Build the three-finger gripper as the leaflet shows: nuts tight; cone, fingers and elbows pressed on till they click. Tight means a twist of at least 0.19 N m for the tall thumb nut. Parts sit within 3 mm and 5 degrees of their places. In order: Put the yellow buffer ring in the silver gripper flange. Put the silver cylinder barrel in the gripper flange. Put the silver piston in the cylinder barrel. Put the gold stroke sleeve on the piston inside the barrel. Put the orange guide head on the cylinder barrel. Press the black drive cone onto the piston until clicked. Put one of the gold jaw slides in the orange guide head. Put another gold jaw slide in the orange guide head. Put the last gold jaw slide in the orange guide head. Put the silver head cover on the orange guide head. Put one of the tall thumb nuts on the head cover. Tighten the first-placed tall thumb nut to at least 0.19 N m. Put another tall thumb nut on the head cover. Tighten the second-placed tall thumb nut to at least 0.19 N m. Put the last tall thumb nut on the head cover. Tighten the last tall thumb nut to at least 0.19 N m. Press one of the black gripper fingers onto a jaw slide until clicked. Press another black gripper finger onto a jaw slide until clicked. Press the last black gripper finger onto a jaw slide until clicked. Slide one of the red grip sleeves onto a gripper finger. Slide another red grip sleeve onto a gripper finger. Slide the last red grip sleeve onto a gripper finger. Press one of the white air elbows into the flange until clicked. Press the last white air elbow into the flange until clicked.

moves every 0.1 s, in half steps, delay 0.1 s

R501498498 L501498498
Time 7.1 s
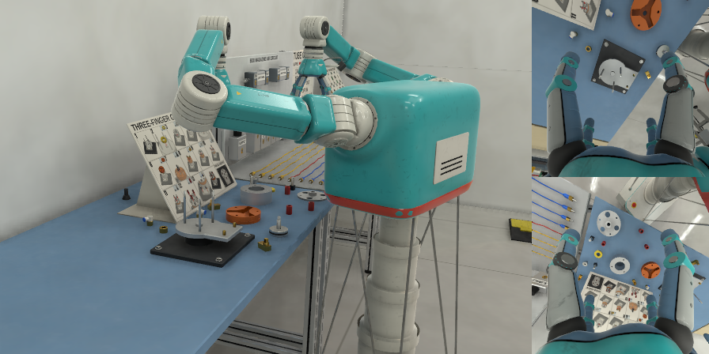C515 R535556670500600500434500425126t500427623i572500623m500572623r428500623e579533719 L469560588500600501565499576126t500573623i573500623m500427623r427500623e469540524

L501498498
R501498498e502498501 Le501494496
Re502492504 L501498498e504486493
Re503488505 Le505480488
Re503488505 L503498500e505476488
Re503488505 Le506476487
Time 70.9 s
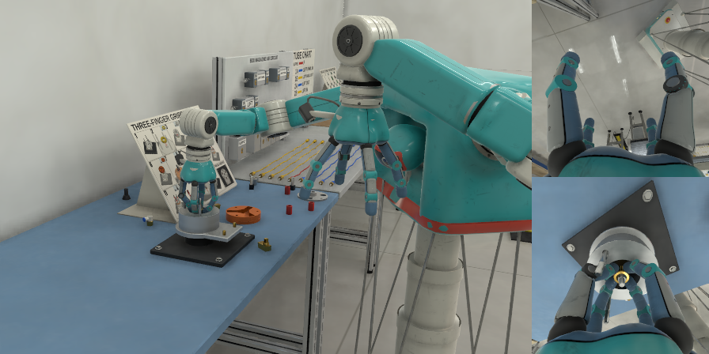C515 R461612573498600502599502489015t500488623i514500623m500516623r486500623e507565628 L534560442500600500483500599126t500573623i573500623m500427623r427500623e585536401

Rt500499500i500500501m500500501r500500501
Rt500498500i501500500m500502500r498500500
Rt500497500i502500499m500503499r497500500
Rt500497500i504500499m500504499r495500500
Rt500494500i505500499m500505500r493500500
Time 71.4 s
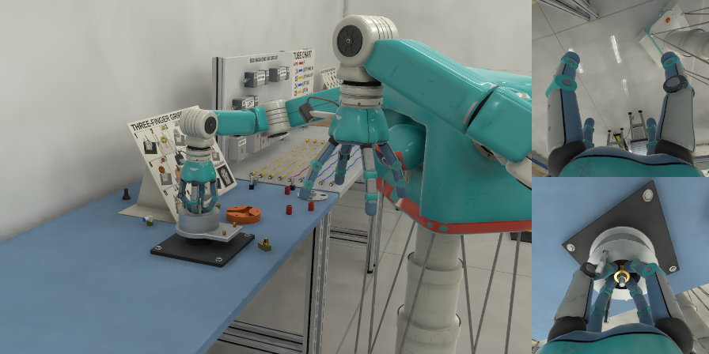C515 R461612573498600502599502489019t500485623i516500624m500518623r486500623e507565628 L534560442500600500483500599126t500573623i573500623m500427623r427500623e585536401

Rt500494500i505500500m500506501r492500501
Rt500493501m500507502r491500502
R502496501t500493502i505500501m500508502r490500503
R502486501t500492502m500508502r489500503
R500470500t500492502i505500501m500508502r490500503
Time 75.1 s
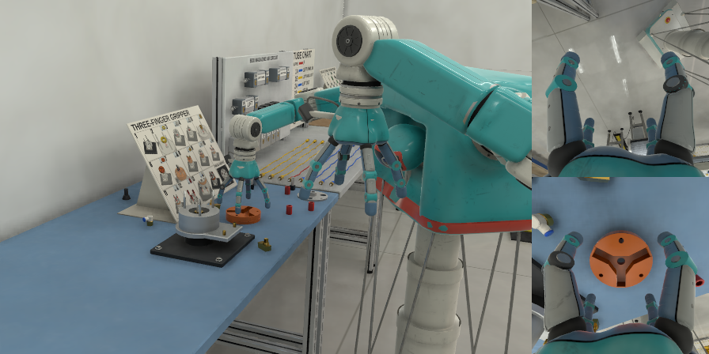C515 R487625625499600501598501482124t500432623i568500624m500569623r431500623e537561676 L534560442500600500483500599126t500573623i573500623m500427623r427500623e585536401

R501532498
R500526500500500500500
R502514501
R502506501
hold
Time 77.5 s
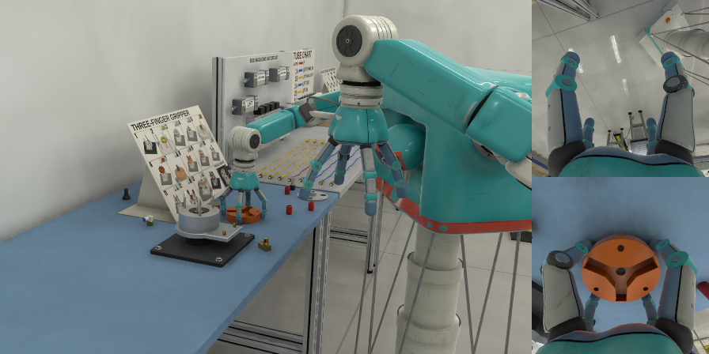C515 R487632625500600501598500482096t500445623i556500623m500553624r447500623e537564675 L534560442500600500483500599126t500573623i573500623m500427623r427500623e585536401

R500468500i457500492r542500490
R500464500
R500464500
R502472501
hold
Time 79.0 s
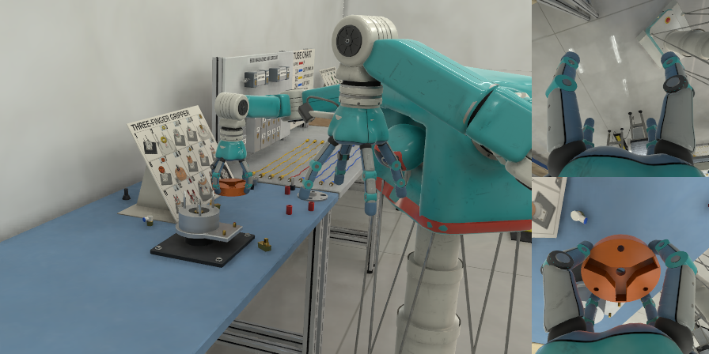C515 R478605607500600500576500435094t500446623i555500623m500552623r448500623e524560665 L534560442500600500483500599126t500573623i573500623m500427623r427500623e585536401

R453440399500584500500e434470408
R450460393500588500500e440472398
R453480399500584500500e452476400
R458494414502574501500e466486410
R471502438500552503500e480496435
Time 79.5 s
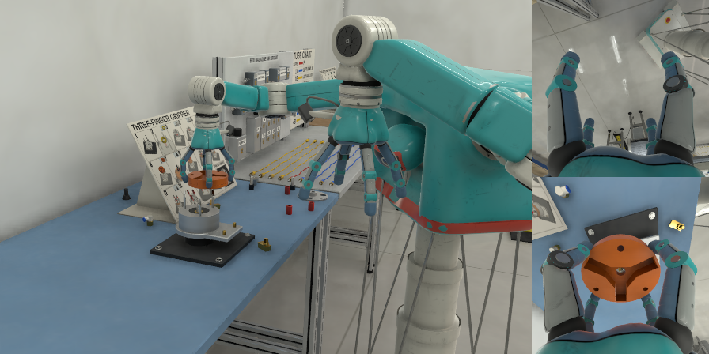C515 R465594580500600500510500401094t500446623i555500623m500552623r448500623e508553640 L534560442500600500483500599126t500573623i573500623m500427623r427500623e585536401

R483500462499532502500
R493498483499516502500
hold
Rm499459490
Rm499459490
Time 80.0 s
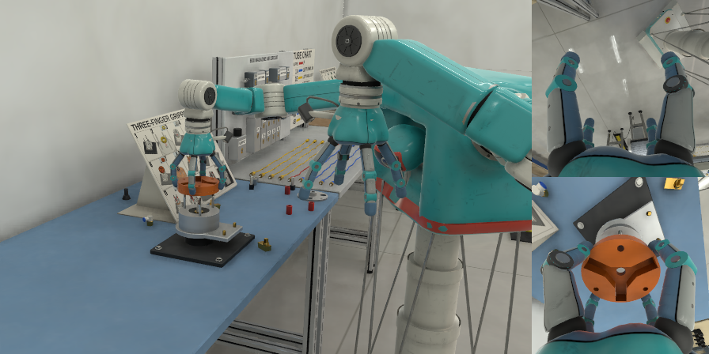C515 R461596573499600500489500401094t500446623i555500623m500552623r448500623e505553630 L534560442500600500483500599126t500573623i573500623m500427623r427500623e585536401

Rm499459490
R503498503m499459491
R505504504m498459491
R503506503m498459490
R503506500m498459490
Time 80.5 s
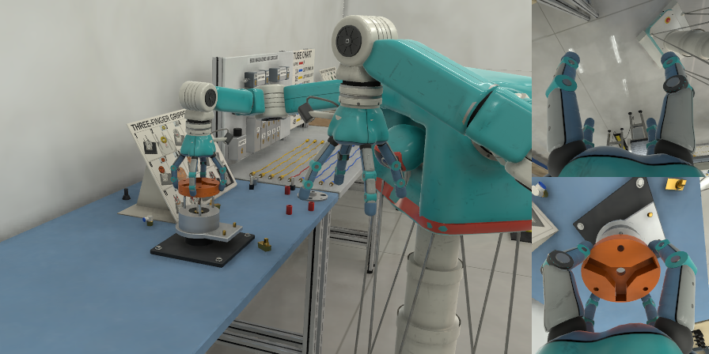C515 R461597573499600500489500401094t500446623i555500623m500552623r448500623e505554630 L534560442500600500483500599126t500573623i573500623m500427623r427500623e585536401

R503506500m498459490
R503508500m498459491
Rm498459491
R503498500m498459490
Rm498459490
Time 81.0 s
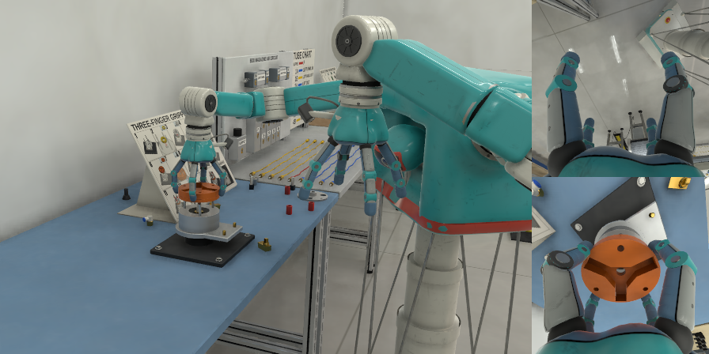C515 R461600573499600500489500401094t500446623i555500623m500552623r448500623e505555630 L534560442500600500483500599126t500573623i573500623m500427623r427500623e585536401

Rm498459490
Rm498459491
R502496501m498459491
R502502501m498459490
R503512500m498459490
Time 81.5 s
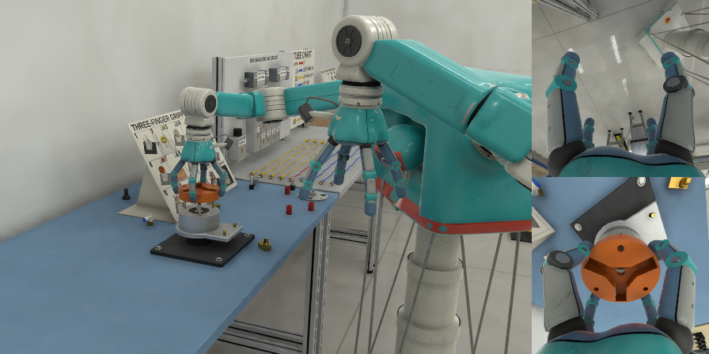C515 R461600573499600500489500401094t500446623i555500623m500552623r448500623e505555630 L534560442500600500483500599126t500573623i573500623m500427623r427500623e585536401

R503518500m498459490
R503520500m498459490
R503520500m498459490
R503514500m498459490
R503506500m498459490
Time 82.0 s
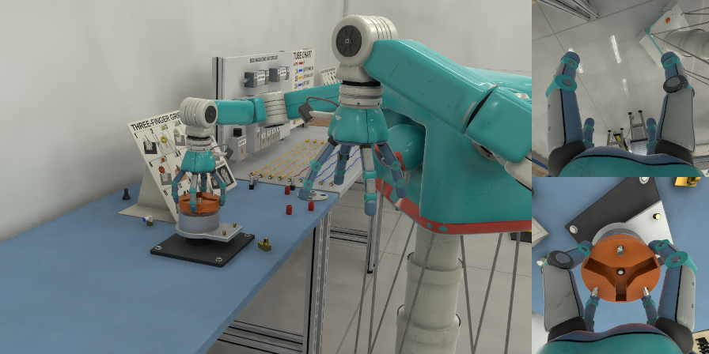C515 R461607573499600500489500401094t500446623i555500623m500552623r448500623e506558630 L534560442500600500483500599126t500573623i573500623m500427623r427500623e585536401

R503504500m497459491
R503506500m497459491
Rm497459490
Rm497461491r539500490
Rm497461491
Rm497461491
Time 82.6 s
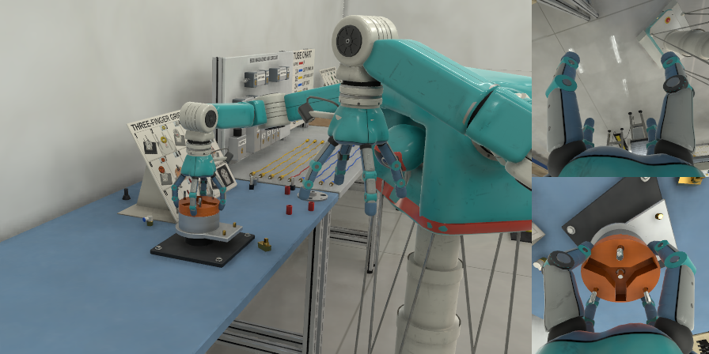C515 R461609573499600500489500401091t500447623i554500623m500551623r449500623e506560630 L534560442500600500483500599126t500573623i573500623m500427623r427500623e585536401

R502500501t500520499i468500496m498469495r531500495
Rt500508500i489500500m499489500r511500500
Rt500499500i500500501m500500501r500500501
Rt500499500i501500500m500501500r499500500
Rt500498500i502500500m500502500r498500500
Rt500497500i502500500m500502500r498500500
Rt500489500i512500500m500511500r488500500
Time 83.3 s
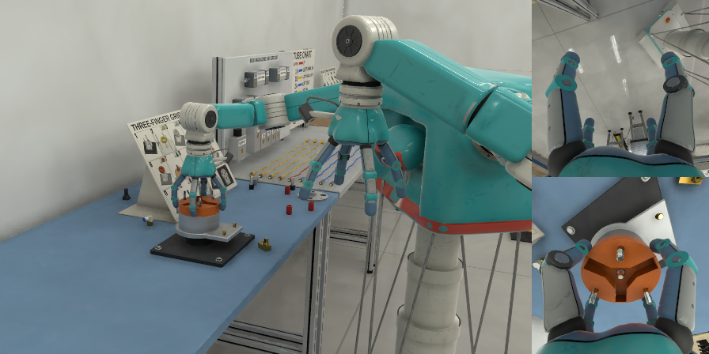C515 R461609573499600500489500401099t500443623i558500623m500555623r445500624e506560630 L534560442500600500483500599126t500573623i573500623m500427623r427500623e585536401

Ri511500500m500511500
Rt500494500i505500500
hold
Rt500501500i498500500
hold
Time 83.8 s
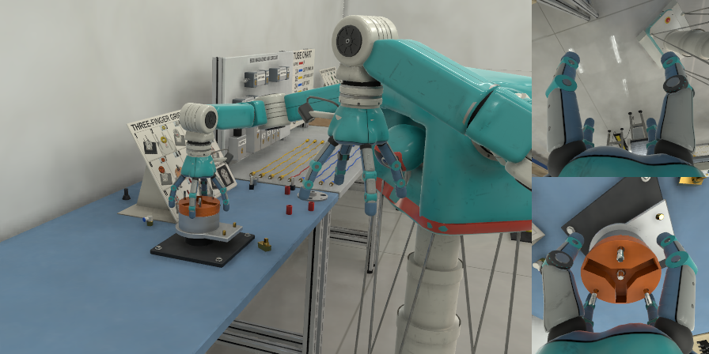C515 R461609573499600500489500401120t500433623i567500624m500566624r434500624e506560630 L534560442500600500483500599126t500573623i573500623m500427623r427500623e585536401

R501492498
R501482498
R502468501
R502450501
R500436500
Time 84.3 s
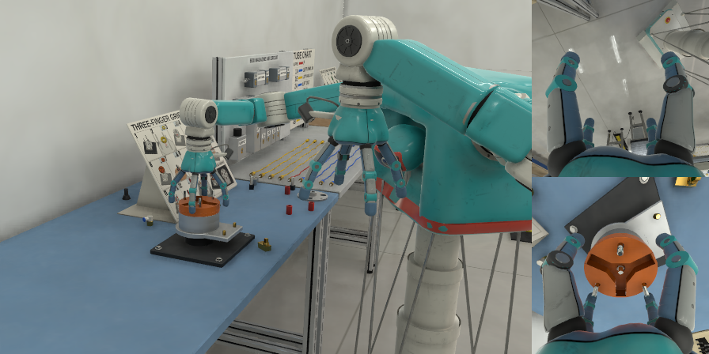C515 R461604573499600500489500401119t500434623i566500624m500566624r434500624e506557630 L534560442500600500483500599126t500573623i573500623m500427623r427500623e585536401

R500444500
R502462501
R502480501
R502490501
hold
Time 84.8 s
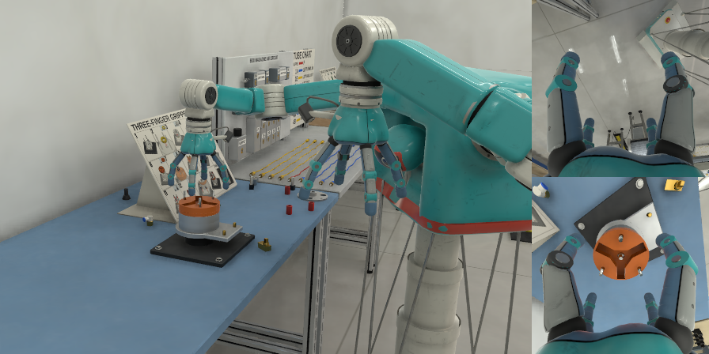C515 R461595573499600500489500401119t500434623i566500624m500566624r434500624e505553630 L534560442500600500483500599126t500573623i573500623m500427623r427500623e585536401

hold
R499488507502510501500t500508500i493500500m500493500r507500500
R494476516500524503500t500512500i489500500m500489500r511500500
R487458531500546506500t500511500i489500499m500489499r510500499
R481444544500566506500t500507500i490500500m500490500r510500500
R474434557501584508500t500504500i489500500m500489500r511500500e504450535
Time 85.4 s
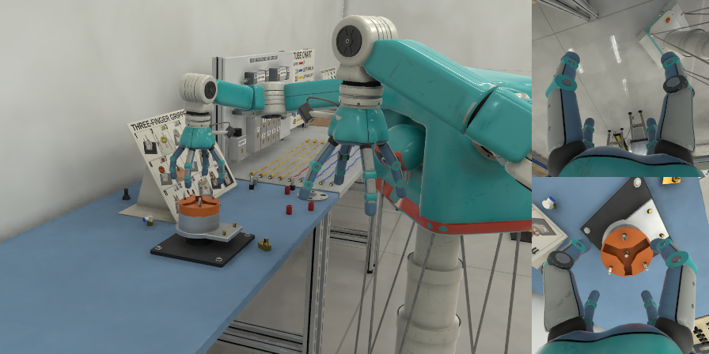C515 R460591577497600501471500404099t500444623i556500623m500557623r443500623e505551632 L534560442500600500483500599126t500573623i573500623m500427623r427500623e585536401

R472434563499596510500t500504500i488500500m500488500r512500500e506448536
R469436566496600510500t500506500i489500500m500489500r511500500e508458533
R469442566495600512500t500507500i488500500m500488500r512500500e508462528
R468446568494602513500t500508500i488500500m500488500r512500500e509460529
R471448567493602515500t500508500i488500500m500488500r512500500e509466526
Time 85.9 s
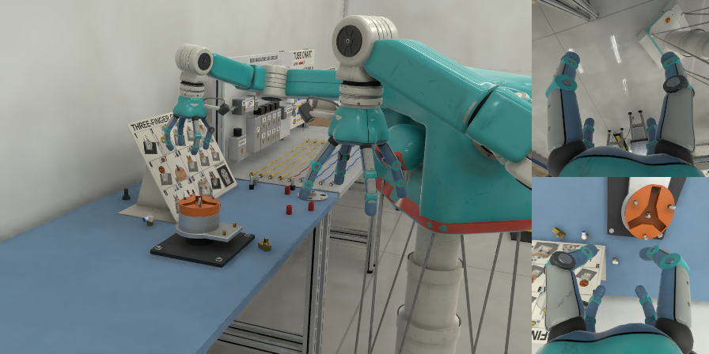C515 R452575593490599504409492460075t500453623i541500623m500541623r459500623e506540641 L534560442500600500483500599126t500573623i573500623m500427623r427500623e585535401

R471454567491600513500t500512500i487500500m500487500r513500500e510474525
R469454566488600514500t500512500i494500500m500494500r506500500e509482521
R471462567487600515500t500512500i494500500m500494500r506500500e508488518
R471464567486598517500t500505500i497500499m500497499r503500499e510486519
R469466566484598518500t500506498i486500496m500486496r514500496
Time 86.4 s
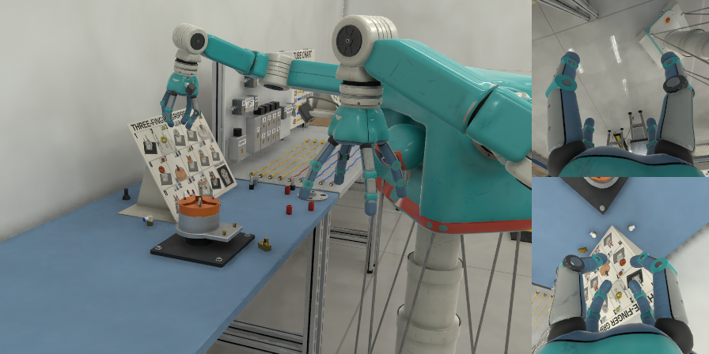C515 R443563612482598507416481550045t500469623i527500624m500527624r473500624e509534647 L534560442500600500483500599126t500573623i573500623m500427623r427500623e585536401

R469470566483598517500t500504500i499500500m500498500r502500500
R469476566480598517500t500506499i494500498m500494498r506500498
R469478566479598519500t500512495i486500493m500486493r514500493
R471482567479598519500t500501500i501500500m500501500r499500500
R472488566477596520500t500497502i508500503m500508503r492500503
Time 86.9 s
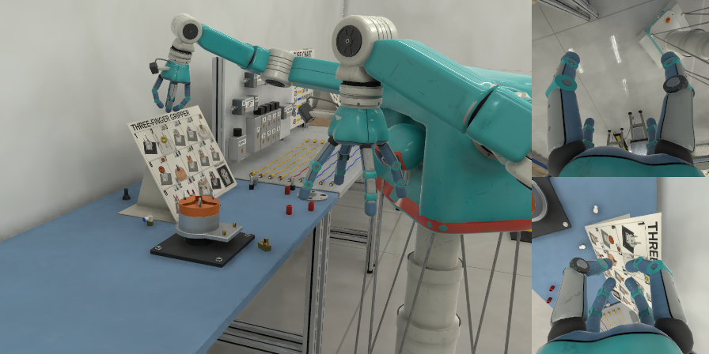C515 R434556631474596510501490599018t500481620i513500619m500513619r487500619e511531650 L534560442500600500483500599126t500573623i573500623m500427623r427500623e585536401

R475496560479586519500
R478500550481572516500
R486500535485552511500
R490500521491532508500
R496498510496514505500
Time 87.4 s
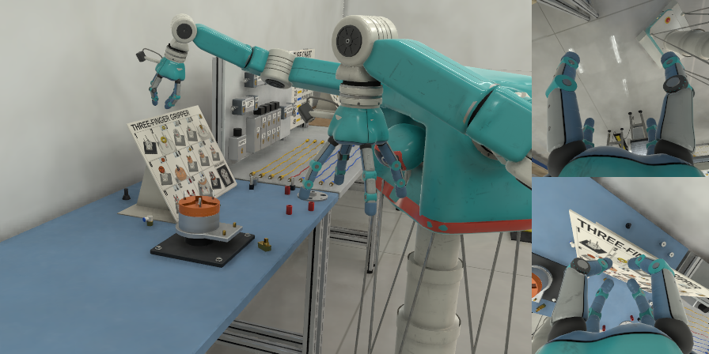C515 R428556645468594513562510578034t500476623i523500623m500523623r477500623e511532650 L534560442500600500483500599126t500573623i573500623m500427623r427500623e585536401

Re502492504
hold
hold
R515494497501494498500
R529492494504486495500
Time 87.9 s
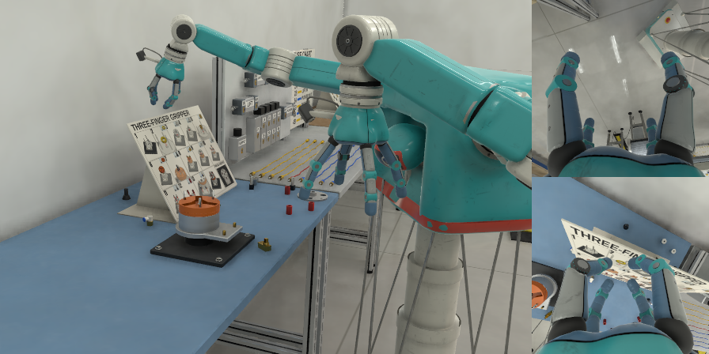C515 R427556645468594513565512575034t500476623i524500623m500523623r477500623e511531651 L534560442500600500483500599126t500573623i573500623m500427623r427500623e585535401

R554488489507472492500
R578486483509458487500
R601490478512446484500
R613496473511438481500e550492562
R620506471510434479500e560480562
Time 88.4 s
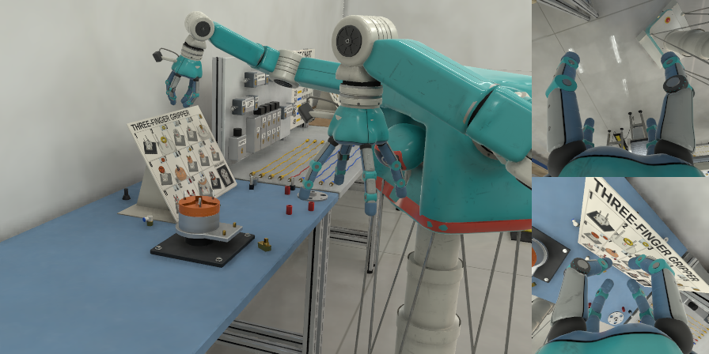C515 R446555641473596510534500594034t500476623i524500623m500523623r476500623e522532666 L534560442500600500483500599126t500573623i573500623m500427623r427500623e585536401

R623516471508432478500e559484557
R621522473507432480500e552498547
R619524473506434481500e551498542
R617532472504434483500e552496537
R617536472503434481500e552494534
